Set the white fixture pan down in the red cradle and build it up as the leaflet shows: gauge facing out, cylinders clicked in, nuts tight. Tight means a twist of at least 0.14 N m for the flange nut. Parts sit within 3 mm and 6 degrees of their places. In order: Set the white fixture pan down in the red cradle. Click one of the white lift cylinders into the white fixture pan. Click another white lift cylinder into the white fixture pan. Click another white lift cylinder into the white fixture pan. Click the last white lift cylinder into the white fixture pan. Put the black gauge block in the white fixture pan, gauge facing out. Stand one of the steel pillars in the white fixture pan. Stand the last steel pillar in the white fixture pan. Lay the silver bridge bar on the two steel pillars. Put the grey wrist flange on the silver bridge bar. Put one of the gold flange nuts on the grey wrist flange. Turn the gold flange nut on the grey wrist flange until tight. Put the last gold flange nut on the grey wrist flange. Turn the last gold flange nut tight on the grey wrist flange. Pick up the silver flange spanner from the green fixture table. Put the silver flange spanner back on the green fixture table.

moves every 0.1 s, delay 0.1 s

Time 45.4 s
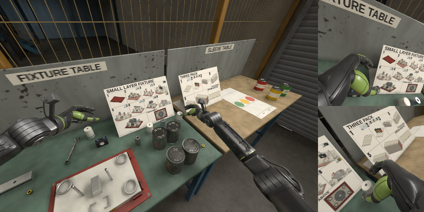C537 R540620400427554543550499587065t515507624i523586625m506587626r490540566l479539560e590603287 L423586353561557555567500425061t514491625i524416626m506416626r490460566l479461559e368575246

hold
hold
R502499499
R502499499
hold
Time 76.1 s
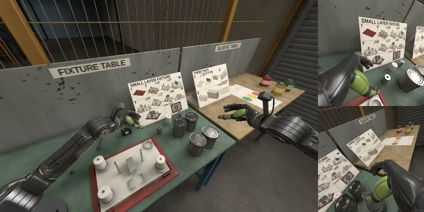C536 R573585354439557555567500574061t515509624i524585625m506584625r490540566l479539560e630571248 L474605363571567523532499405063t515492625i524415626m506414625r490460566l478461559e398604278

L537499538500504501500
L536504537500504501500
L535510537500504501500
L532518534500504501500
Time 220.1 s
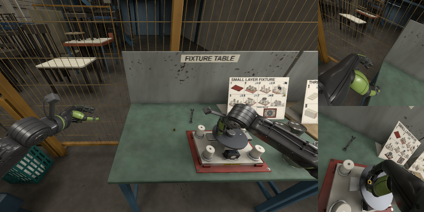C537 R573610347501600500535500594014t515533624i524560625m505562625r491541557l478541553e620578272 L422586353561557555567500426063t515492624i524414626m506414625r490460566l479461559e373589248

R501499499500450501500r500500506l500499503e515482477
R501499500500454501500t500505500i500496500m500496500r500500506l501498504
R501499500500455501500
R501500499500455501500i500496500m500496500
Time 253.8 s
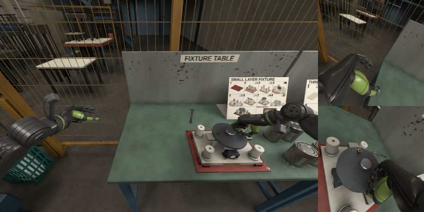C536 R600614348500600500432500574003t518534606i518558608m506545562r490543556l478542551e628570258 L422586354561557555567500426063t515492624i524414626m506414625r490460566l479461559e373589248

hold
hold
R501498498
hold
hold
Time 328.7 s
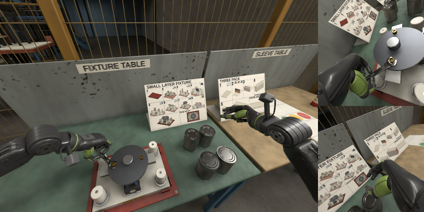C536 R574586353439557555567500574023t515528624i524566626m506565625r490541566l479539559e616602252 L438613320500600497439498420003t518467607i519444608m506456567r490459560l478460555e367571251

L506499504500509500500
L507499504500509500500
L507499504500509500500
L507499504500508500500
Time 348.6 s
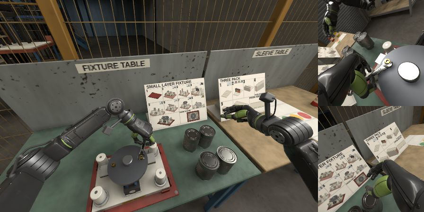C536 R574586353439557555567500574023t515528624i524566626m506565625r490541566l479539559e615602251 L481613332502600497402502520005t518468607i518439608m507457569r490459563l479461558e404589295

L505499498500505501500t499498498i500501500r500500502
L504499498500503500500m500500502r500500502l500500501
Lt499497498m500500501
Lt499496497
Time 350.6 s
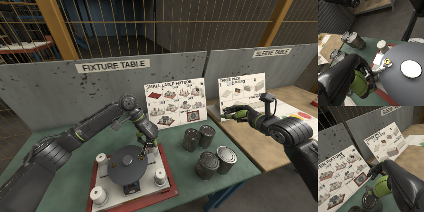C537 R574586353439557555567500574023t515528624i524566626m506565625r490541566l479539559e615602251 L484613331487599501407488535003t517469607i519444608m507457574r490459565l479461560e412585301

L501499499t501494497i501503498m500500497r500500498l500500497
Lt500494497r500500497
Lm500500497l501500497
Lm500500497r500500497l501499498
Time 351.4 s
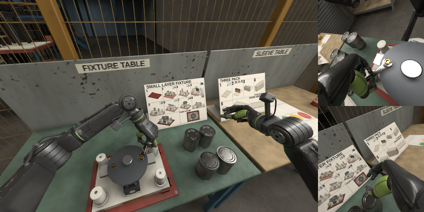C537 R574586353439557555567500574023t515528624i524566626m506565625r490541566l479539559e615602251 L484613331487599501407488535003t518468608i519444608m507457568r490459560l479460555e412585301

L499498499500496499500m500500497r500499498l500499498
L498499499501495500500
L498499500501495500500
L498499502500497500500
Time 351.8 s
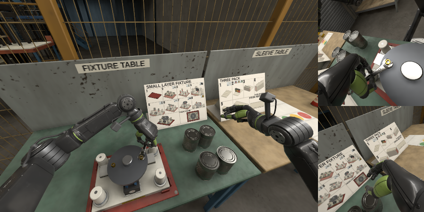C537 R574586353439557555567500574023t515528624i524566626m506565625r490541566l479539559e615602251 L483613331488599501405488530003t518468608i519444608m507457565r490459558l479459552e410585300

L498499504
L499499505
L499498505
L499498505
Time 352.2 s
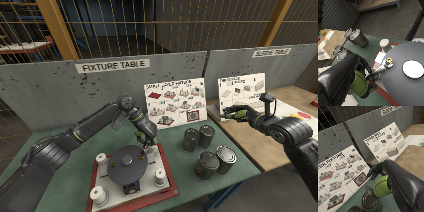C536 R574586353439557555567500574023t515528624i524566626m506565625r490541566l479539559e615602252 L483613333488599500405488529002t518468608i519444608m507457565r490459558l479459552e411585301

L499498505
hold
hold
L498499499
hold
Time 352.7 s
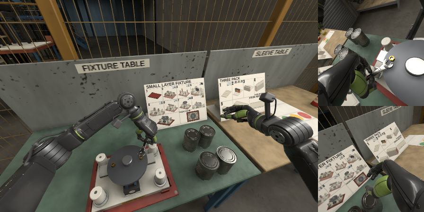C537 R574586353439557555567500574023t515528624i524566626m506565625r490541566l479539559e615602251 L483613335488599500405488529002t518467607i519444609m507457565r490459558l479459552e411584301

hold
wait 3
L498499498
hold
L499499499
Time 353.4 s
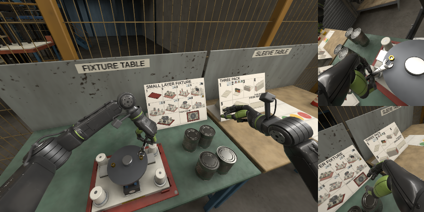C537 R574586353439557555567500574023t515528624i524566626m506565625r490541566l479539559e615602251 L483613335487599500405488529002t518467607i519444609m507457565r490459558l479459552e411584301

hold
L499495502500499499500
L498489506500498497500
L496487508501496496500
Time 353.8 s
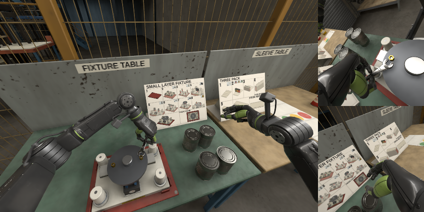C537 R574586353439557555567500574023t515528624i524566626m506565625r490541566l479539559e615602251 L483613336488599500405489528002t518467607i519444609m507457565r490459558l479459552e411584301

L493489509501492496500
L490492510501488497500
L487495511501484498500
L485497511501482498500
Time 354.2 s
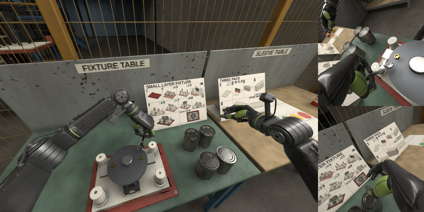C537 R574586353439557555567500574023t515528624i524566626m506565625r490541566l479539559e615602251 L480608340493600500402493516002t518467607i519444609m507457565r490459558l479459552e408583300

L485497511501481497500e484498491
L485497512501481498500
L485496512501481498500
L485497512501481498500
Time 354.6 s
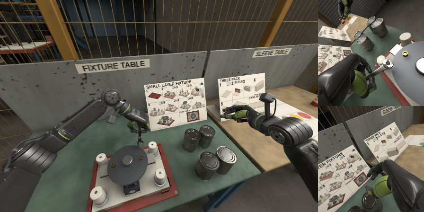C536 R574586353439557555567500574023t515528624i524566626m506565625r490541566l479539559e615602251 L474608346496600499401496488002t518467607i519443609m507457565r490459558l479459552e402583297

L485498511501482498500
L485499509501482498500
L485499508501481499500
L485501507501481500500
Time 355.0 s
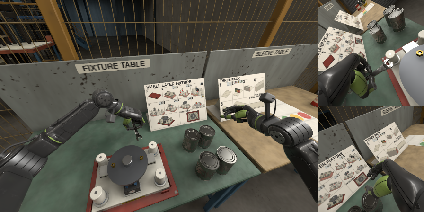C537 R574586353439557555567500574023t515528624i524566626m506565625r490541566l479539559e615602251 L468607351500600499408499461002t518467607i519443609m507457565r490459558l479459552e397583292

L485503506501481500500
L485504506501481500500
L485504505501481500500
L485504504500481500500
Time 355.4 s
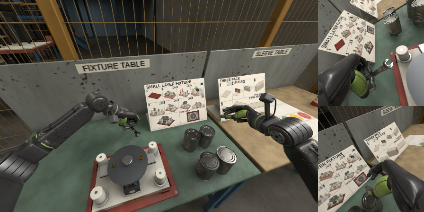C536 R574586353439557555567500574023t515528624i524566626m506565625r490541566l479539559e615602251 L462609354500600500424500435002t518467607i519443609m507457565r490459558l479459552e393584289

L485504505500481500500
L485504505500481500500
L485504504501481500500
L485503504501481500500
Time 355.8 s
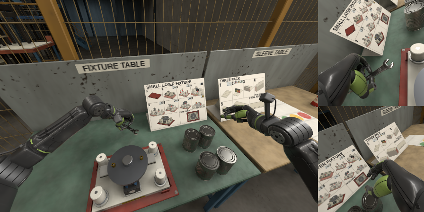C536 R574586353439557555567500574023t515528624i524566626m506565625r490541566l479539559e615602251 L455611357500600500445500416002t518467607i519443609m507457565r490459558l479459552e390585286

L485504505500481500500
L486504505500482500500
L486505505500481500500
L487505505500481500500
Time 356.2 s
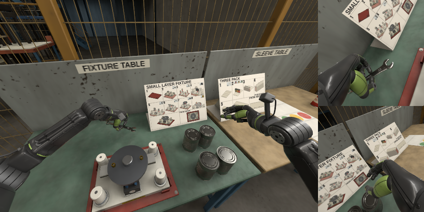C536 R574586353439557555567500574023t515528624i524566626m506565625r490541566l479539559e615602251 L449613359501600500472500404002t518467607i519443609m507457565r490459558l479459552e389586284

L488506504500481501500e502501502
L489507503501481501500
L489508504501481500500
L490509503500481500500
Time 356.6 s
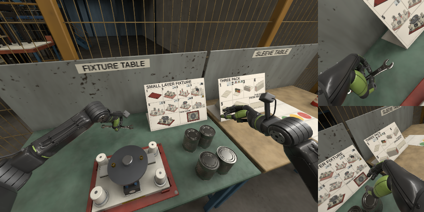C536 R574586353439557555567500574023t515528624i524566626m506565625r490541566l479539559e615602251 L443616362500600500501500400002t518467607i519443609m507457565r490459558l479459552e390587284

L489509503500481501500
L490509504500482501500
L490509504500481500500
L490509503500481500500
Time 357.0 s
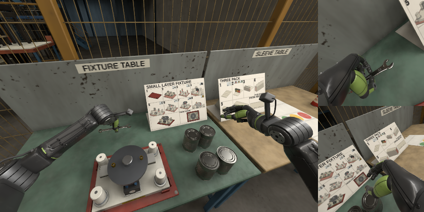C536 R574586353439557555567500574023t515528624i524566626m506565625r490541566l479539559e615602251 L439621364500600500529500404002t518467607i519443609m507457565r490459558l479459552e394590286

L490509503501481500500
L490509503501481500500
L490509503500481500500
L490509504500482500500
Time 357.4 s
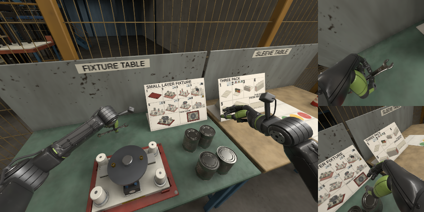C536 R574586353439557555567500574023t515528624i524566626m506565625r490541566l479539559e615602251 L435626366501600501556500417002t518467607i519443609m507457565r490459558l479459552e398593288

L490509504500482501500e512502508
L490510503500481501500e512501508
L490511503500481500500
L489514504500481500500
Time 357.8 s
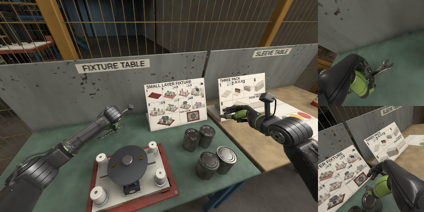C537 R574586353439557555567500574023t515528624i524566626m506565625r490541566l479539559e615602251 L430630368500600500577500436002t518467607i519443609m507457565r490459558l479459552e403594291

L489516504501481500500
L490517504501482500500
L490516503500483501500
L492513502500485501500
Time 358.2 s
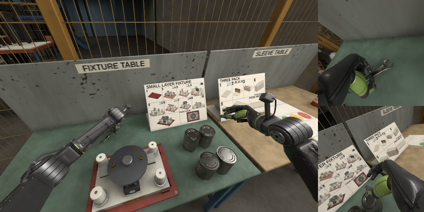C537 R574586353439557555567500574023t515528624i524566626m506565625r490541566l479539559e615602251 L426638370501600500592500461002t518467607i519443609m507457565r490459558l479459552e410597293

L494509502501489500500
L496505501501494500500
L497501500500498500500
L499499499
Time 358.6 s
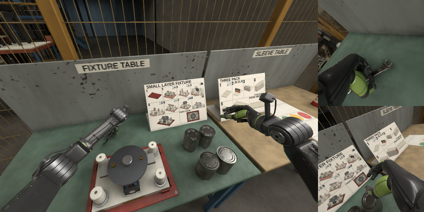C537 R574586353439557555567500574023t515528624i524566626m506565625r490541566l479539559e615602251 L423643371500600501597500477002t518467607i519443609m507457565r490459558l479459552e414598295

L500498499500500500500
hold
L499500499
L499503499
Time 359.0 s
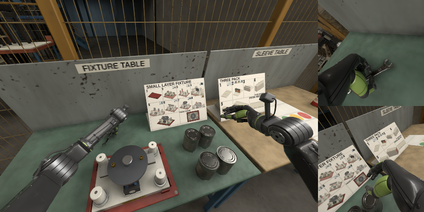C537 R574586353439557555567500574023t515528624i524566626m506565625r490541566l479539559e615602251 L423643371500600500598500478002t518467607i519443609m507457565r490459558l479459552e415597295

L499505499
L500505499
L500504499t499498499i500502499m500499500
Lt500500501i500501500m500499500
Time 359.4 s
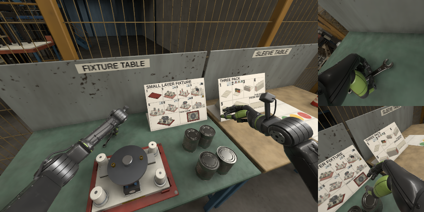C537 R574586353439557555567500574023t515528624i524566626m506565625r490541566l479539559e615602251 L423645371500600500597500478002t518467607i519443609m507457565r490459558l479459552e415598295

Lt500503500i500498500m500501500
Lt500505500i500496500m500501500
Lt500510499i499487499m500501502r500500502l500500502
Lt500506499m500500506l500502503
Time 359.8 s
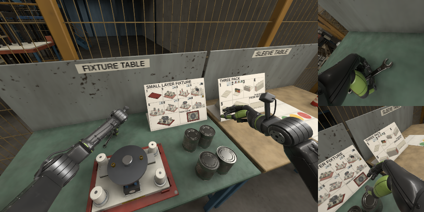C536 R574586353439557555567500574023t515528624i524566626m506565625r490541566l479539559e615602251 L423646371500600500597500478006t517470607i519441609m507457565r490459558l479459552e415598295

Li498490499m500500506r500501506l501503503
Lt500499500i499498500m499499506l501502503
Li500501500m499499504r500501504l500500502
Li500502500l500500502
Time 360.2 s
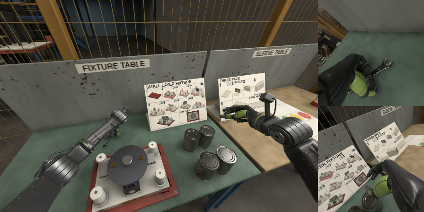C537 R574586353439557555567500574023t515528624i524566626m506565625r490541566l479539559e615602251 L423646371500600500597500478017t517475606i517429608m507457571r491460563l479462556e415598295

Lr499500502
Lm500500501l500500502
hold
L499492499t500501500l500499501
L499480499
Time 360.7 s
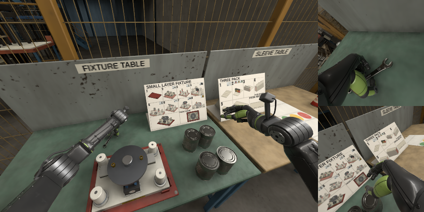C537 R574586353439557555567500574023t515528624i524566626m506565625r490541566l479539559e615602251 L423646371500600500597500478016t517475607i517431608m506456574r490460566l478462559e415598295

L499471498501501499500i500499500
L499468496504502497500e485491499
L498467493507504495500t500501500i500499500
L498470489510507493500
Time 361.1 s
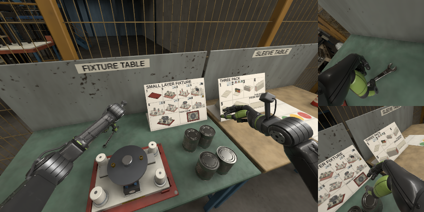C537 R574586353439557555567500574023t515528624i524566626m506565625r490541566l479539559e615602251 L423633370503600505597499475017t517475607i517430608m506456574r490460566l478461559e411595295

L498473487513509492500t500502500i500499500
L497472487514510492500
L498472488513510492500i500499500
L498472488513509491500
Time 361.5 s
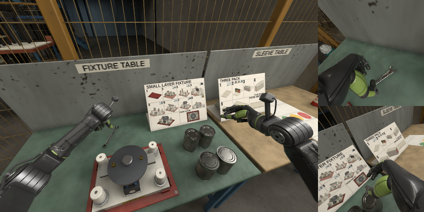C536 R574586353439557555567500574023t515528624i524566626m506565625r490541566l479539559e615602251 L423620366515596523592494462020t517477606i517429608m506456574r490460566l478461559e399596286

L498473488514509491500t499501500i499499500
L497473488514509491500
L497473489513509492500t500502500i500498500e476493473
L497473489513510492500t500501500i500499500e476491472
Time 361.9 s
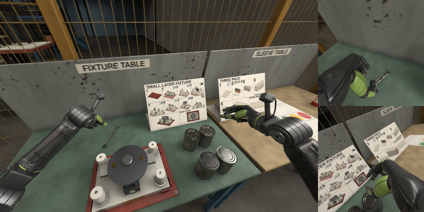C536 R574586353439557555567500574023t515528624i524566626m506565625r490541566l479539559e615602252 L423608362531587539585493448021t517478606i517428608m506456574r490460566l478461559e388596275

L498473488514510491500t500501500i500499500e478491470
L498474488514509491500e480491469
L497473489514509491500t500501500i500499500
L498474489513509492500
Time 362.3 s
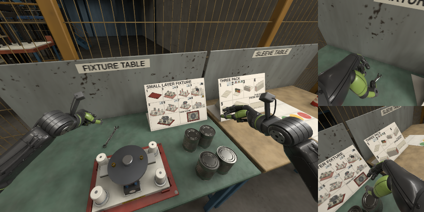C536 R574586353439557555567500574023t515528624i524566626m506565625r490541566l479539559e615602252 L422596358548572550576495435023t517479606i517427608m506456574r490460566l478461559e378591262

L498476490512508493500t500501500i500499500
L499481492510507494500
L499487495506505496500
hold
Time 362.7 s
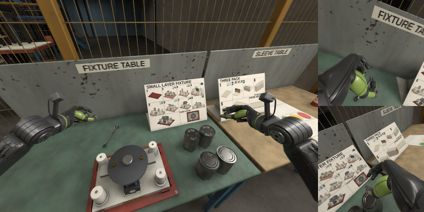C536 R574586353439557555567500574023t515528624i524566626m506565625r490541566l479539559e615602252 L422586354560558555568500426024t517480607i517426608m506456574r490460566l478461559e372586250

L500498499
hold
hold
hold
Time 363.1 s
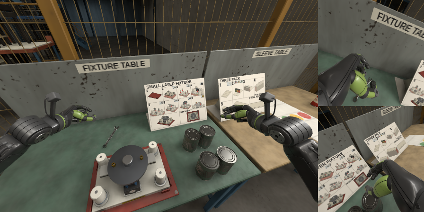C536 R574586353439557555567500574023t515528624i524566626m506565625r490541566l479539559e615602252 L422585354561558555567500426024t517480607i517426608m506456574r490460566l478461559e371585249

hold
hold
hold
hold
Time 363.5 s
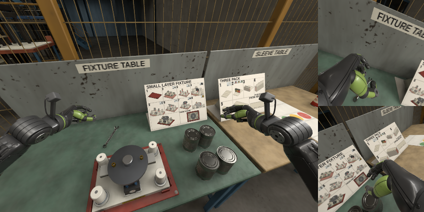C536 R574586353439557555567500574023t515528624i524566626m506565625r490541566l479539559e615602252 L422585354561558555567500426024t517480607i517426608m506456574r490460566l478461559e371585249

done
